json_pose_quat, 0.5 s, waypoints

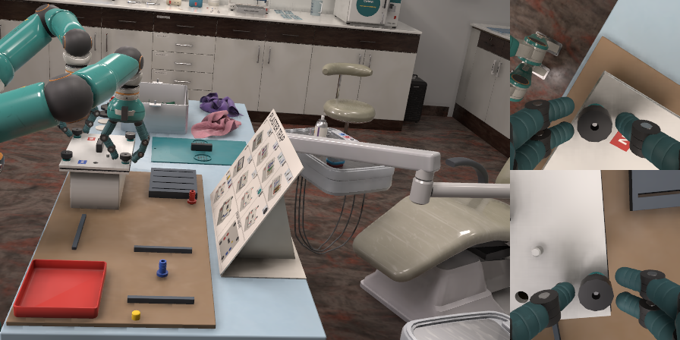R 472 50 153, 0 0 -100, 100 -4 0, 33, tips 0 -25 145, 12 24 146, -12 25 147. L 331 221 154, -1 1 -100, 88 47 0, 33, tips 0 25 145, 12 -25 146, -12 -25 147. Base. Camera 571 -1431 720, 14 92 -37, 99 -11 10
{"right": {"position": [0.472, 0.050, 0.153], "rotation": [0.001, -0.721, -0.693, -0.001], "gripper": 0.033, "thumb": [0.000, -0.025, 0.145], "index": [0.012, 0.024, 0.146], "middle": [-0.012, 0.025, 0.147]}, "left": {"position": [0.331, 0.221, 0.154], "rotation": [0.005, -0.513, -0.858, -0.001], "gripper": 0.033, "thumb": [0.000, 0.025, 0.145], "index": [0.012, -0.025, 0.146], "middle": [-0.012, -0.025, 0.147]}, "base": [0.000, 0.000, 0.000]}

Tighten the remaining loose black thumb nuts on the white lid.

{"right": {"position": [0.472, 0.050, 0.154], "rotation": [0.001, -0.568, -0.823, -0.002], "gripper": 0.019, "thumb": [0.000, -0.018, 0.146], "index": [0.012, 0.018, 0.147], "middle": [-0.012, 0.016, 0.147]}, "left": {"rotation": [0.004, -0.327, -0.945, 0.001], "gripper": 0.018, "thumb": [0.000, 0.017, 0.146], "index": [0.012, -0.017, 0.146], "middle": [-0.012, -0.015, 0.147]}}
